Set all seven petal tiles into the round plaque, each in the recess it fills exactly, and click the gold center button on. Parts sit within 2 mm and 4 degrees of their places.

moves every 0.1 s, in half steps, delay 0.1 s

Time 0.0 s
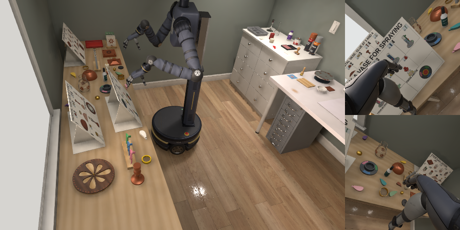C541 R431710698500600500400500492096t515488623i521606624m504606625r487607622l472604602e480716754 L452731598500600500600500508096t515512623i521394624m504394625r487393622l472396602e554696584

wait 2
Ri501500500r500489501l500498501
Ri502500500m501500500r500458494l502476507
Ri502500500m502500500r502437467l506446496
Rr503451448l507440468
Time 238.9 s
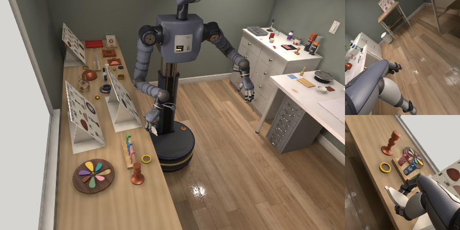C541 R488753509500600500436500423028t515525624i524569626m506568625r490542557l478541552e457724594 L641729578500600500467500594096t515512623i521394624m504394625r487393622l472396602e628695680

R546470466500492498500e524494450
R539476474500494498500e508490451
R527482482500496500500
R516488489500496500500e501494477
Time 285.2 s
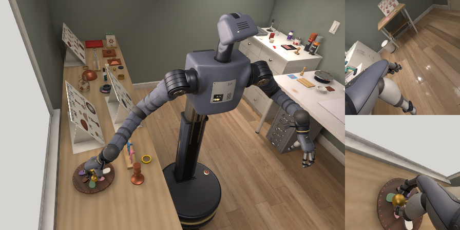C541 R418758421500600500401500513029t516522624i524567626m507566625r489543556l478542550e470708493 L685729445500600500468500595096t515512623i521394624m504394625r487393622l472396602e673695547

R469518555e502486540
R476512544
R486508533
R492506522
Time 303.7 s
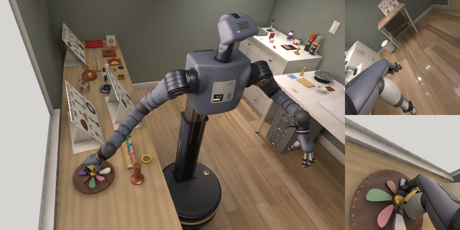C541 R411771435500600500401500513025t515525625i524565626m506566626r490540563l479539557e473706503 L685729445500600500468500595096t515512623i521394624m504394625r487393622l472396602e673694547

Rr500501498l500501498
hold
R500500500r500501499
Rl500500499
R500498500
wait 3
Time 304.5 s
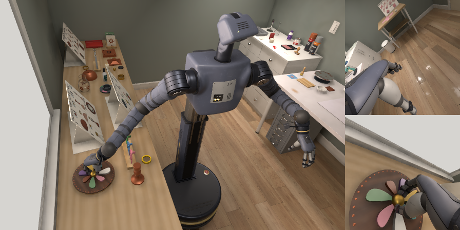C541 R411771435500600500401500513025t515526625i524566626m507566626r490541560l479540554e473706503 L685729445500600500468500595096t515512623i521394624m504394625r487393622l472396602e673695547

R500496500
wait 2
Rt500506498m500496498
Rt500502500i500499500m500498500
Rt500499500i500501500m500501500
Rt500498500i500503500m500503500
Rt500496500i500504500m500504500
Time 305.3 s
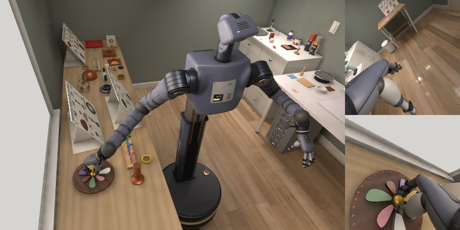C541 R411771435500600500401500513025t515526625i524566626m507566626r490541560l479540554e473706503 L685729445500600500468500595096t515512623i521394624m504394625r487393622l472396602e673694547

Rt500495500i500505500m500505500
Rt500490500i500511500m500511500r500500502l500500502
R500500500t500484499i500518499m500517499r500500503l500500503
Rt500484499i500517499m500516499r500501503
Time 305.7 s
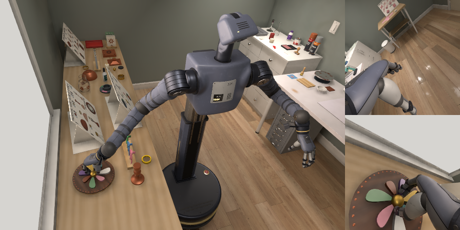C541 R411771435500600500401500513039t515519625i524573626m507573626r490541560l479540555e473706503 L685729445500600500468500595096t515512623i521394624m504394625r487393622l472396602e673694547

Rt500490500r500500502l500500502
Rt500496500i500504500r500500502l500500502
hold
R500498500r500499502
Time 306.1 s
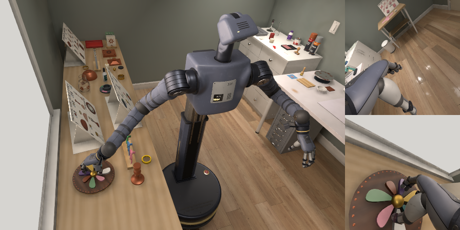C541 R411771435500600500401500513070t515504624i524590625m507589625r490541564l478540558e473706503 L685729445500600500468500595096t515512623i521394624m504394625r487393622l472396602e673694547

R500492500l501499501
R500482502
R500464500
R504448497e486486511
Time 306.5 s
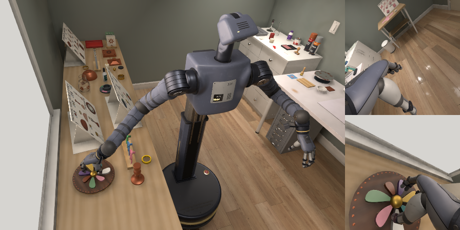C541 R411768436500600500401500513070t515504624i524590625m507589625r490540566l479539559e473706503 L685729445500600500468500595096t515512623i521394624m504394625r487393622l472396602e673694547

R512442477
R523444452
R529454433
R534468419
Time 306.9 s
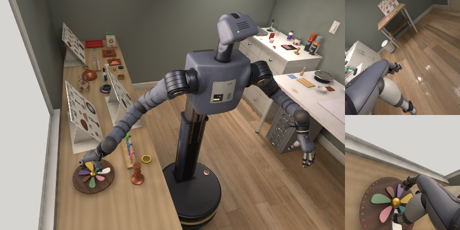C541 R415755429500600500401500513070t515504624i524590625m507589625r490540566l479539559e470705502 L685729445500600500468500595096t515512623i521394624m504394625r487393622l472396602e673695547

R542476416e484512434
R547480421
R557482429500492502500
R567484439500486500500
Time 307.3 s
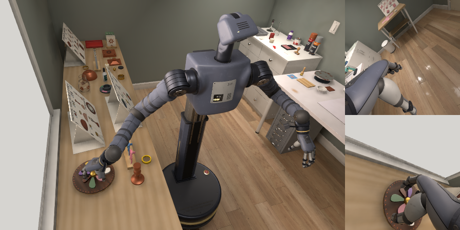C541 R425750411500600500401500513070t515504624i524590625m507589625r490540566l479539559e468708489 L684729445500600500468500595096t515512623i521394624m504394625r487393622l472396602e673695547

R575484450500482500500e503506473
R579484457500478500500
R574484462500478500500
R567486468500480498500
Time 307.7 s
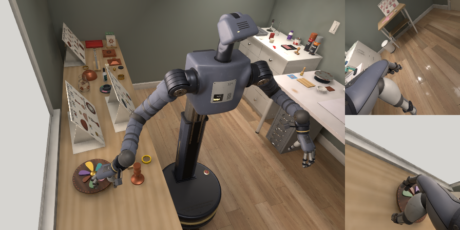C541 R441747400499600500400499498070t515504624i524590625m507589625r490540566l479539559e468709482 L685729445500600500468500595096t515512623i521394624m504394625r487393622l472396602e673694547

R556488474500484498500
R545492481500488498500
R532494487500492500500
R521494492500496500500
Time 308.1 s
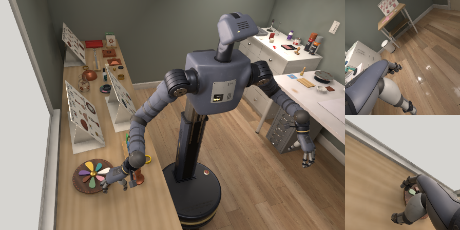C541 R453744395499600500401499487070t515504624i524590625m507589625r490540566l479539559e470711478 L685729445500600500468500595096t515512623i521394624m504394625r487393622l472396602e673694547

hold
hold
hold
hold
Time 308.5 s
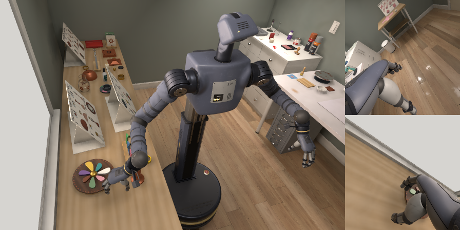C541 R454744394499600500401499486070t515504624i524590625m507589625r490540566l479539559e470711477 L685729445500600500468500595096t515512623i521394624m504394625r487393622l472396602e673694547

hold
hold
hold
hold
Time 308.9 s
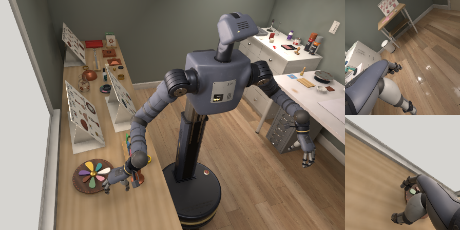C541 R454744394499600500401499486070t515504624i524590625m507589625r490540566l479539559e470711477 L685729445500600500468500595096t515512623i521394624m504394625r487393622l472396602e673694547

hold
hold
hold
hold
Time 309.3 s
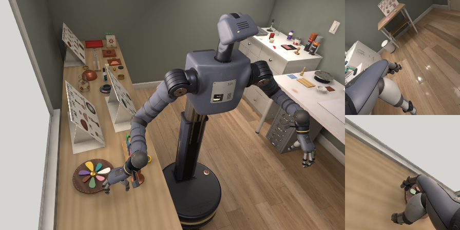C541 R454744394499600500401499486070t515504624i524590625m507589625r490540566l479539559e470711477 L685729445500600500468500595096t515512623i521394624m504394625r487393622l472396602e673694547

done
